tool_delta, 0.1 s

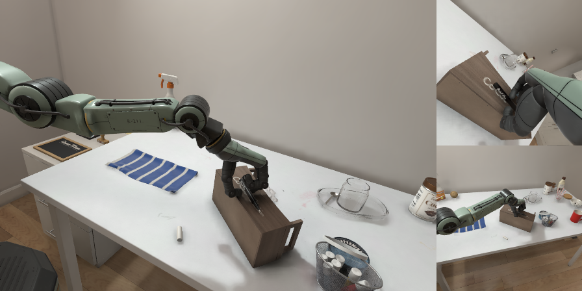R 124 390 518, 22 95 -24, 93 -13 35, 11, tips 22 35 129, 24 77 131, 8 52 89, -13 49 80. Camera 510, 5 44 90, 99 -12 0

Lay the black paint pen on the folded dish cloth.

R501495500500505500499t500500499i500496499m500500498r500500498
